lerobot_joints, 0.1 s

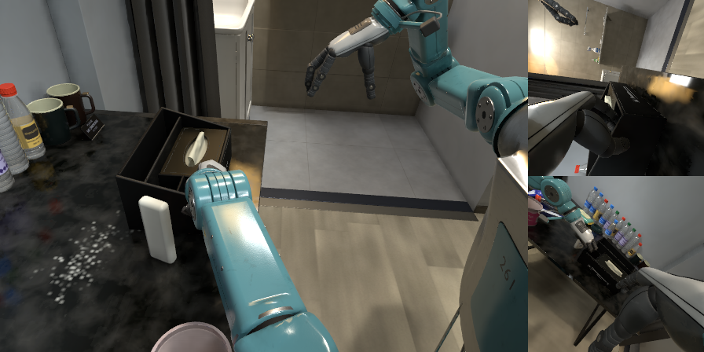R joints 7 72 62 138 92 -108 34, 366 -397 236, 0 0 -100, 100 0 0, 96, tips 15 -12 123, 21 106 124, 4 106 125. L joints 97 -5 -87 62 77 -30 -39, 632 -212 88, 55 -26 -79, 14 97 -21, 23, tips 15 -28 125, 21 -66 125, 4 -67 125. Torso joints 143. Camera 491 264 514, 2 -80 -60, -100 -6 4
{"right_j1.pos": 7.1, "right_j2.pos": 72.3, "right_j3.pos": 62.1, "right_j4.pos": 138.1, "right_j5.pos": 92.1, "right_j6.pos": -108.1, "right_j7.pos": 33.8, "right_grip.pos": 100, "right_thumb_x.pos": 15.0, "right_thumb_y.pos": -12.0, "right_thumb_z.pos": 123.1, "right_index_x.pos": 21.2, "right_index_y.pos": 105.6, "right_index_z.pos": 124.3, "right_middle_x.pos": 4.0, "right_middle_y.pos": 106.3, "right_middle_z.pos": 125.3, "left_j1.pos": 97.0, "left_j2.pos": -5.3, "left_j3.pos": -86.5, "left_j4.pos": 62.0, "left_j5.pos": 77.0, "left_j6.pos": -29.5, "left_j7.pos": -38.8, "left_grip.pos": 24, "left_thumb_x.pos": 15.0, "left_thumb_y.pos": -28.0, "left_thumb_z.pos": 124.7, "left_index_x.pos": 21.1, "left_index_y.pos": -66.1, "left_index_z.pos": 125.3, "left_middle_x.pos": 4.1, "left_middle_y.pos": -66.8, "left_middle_z.pos": 125.3, "t1.pos": 143.1}

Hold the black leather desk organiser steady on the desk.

{"right_j1.pos": 7.1, "right_j2.pos": 72.2, "right_j3.pos": 62.1, "right_j4.pos": 138.1, "right_j5.pos": 92.1, "right_j6.pos": -108.2, "right_j7.pos": 33.8, "right_grip.pos": 100, "right_thumb_x.pos": 15.0, "right_thumb_y.pos": -12.0, "right_thumb_z.pos": 123.1, "right_index_x.pos": 21.2, "right_index_y.pos": 105.6, "right_index_z.pos": 124.3, "right_middle_x.pos": 4.0, "right_middle_y.pos": 106.3, "right_middle_z.pos": 125.3, "left_j1.pos": 96.8, "left_j2.pos": -5.5, "left_j3.pos": -86.6, "left_j4.pos": 61.6, "left_j5.pos": 77.0, "left_j6.pos": -29.4, "left_j7.pos": -39.1, "left_grip.pos": 25, "left_thumb_x.pos": 15.2, "left_thumb_y.pos": -27.5, "left_thumb_z.pos": 124.8, "left_index_x.pos": 21.1, "left_index_y.pos": -66.1, "left_index_z.pos": 125.6, "left_middle_x.pos": 4.1, "left_middle_y.pos": -66.8, "left_middle_z.pos": 125.4, "t1.pos": 143.1}
